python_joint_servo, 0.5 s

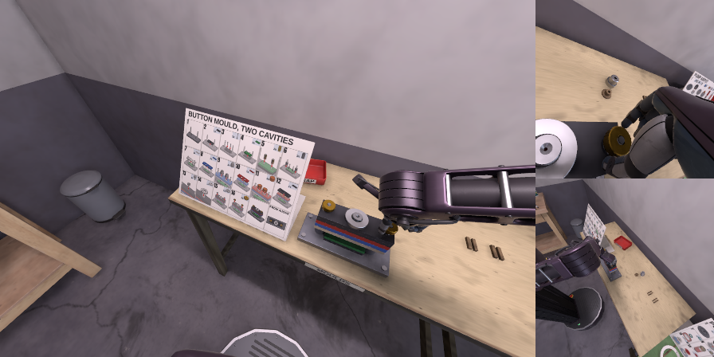R joints 118 29 -128 124 -111 82 -46, 461 -126 151, 0 -1 -100, 77 -64 0, 25, tips 12 13 104, 12 65 106, 5 36 62, -8 34 55, -18 32 50. Torso joints 676. Base. Camera 124 32 558, 63 30 -72, 43 -90 0
arm.servo_j([2.065, 0.501, -2.236, 2.161, -1.929, 1.431, -0.797])
arm.gripper.move(0.025)
arm.move_thumb(0.012, 0.013, 0.104)
arm.move_index(0.012, 0.065, 0.106)
arm.move_middle(0.005, 0.036, 0.062)
arm.move_ring(-0.008, 0.034, 0.055)
arm.move_little(-0.018, 0.032, 0.050)
torso.move(0.676)
base.move(0.000, 0.000, 0.000)

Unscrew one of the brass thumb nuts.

arm.servo_j([2.063, 0.500, -2.237, 2.162, -1.932, 1.430, -0.796])
arm.gripper.move(0.002)
arm.move_thumb(0.012, 0.021, 0.104)
arm.move_index(0.012, 0.056, 0.106)
arm.move_ring(-0.008, 0.034, 0.056)
arm.move_little(-0.017, 0.032, 0.050)
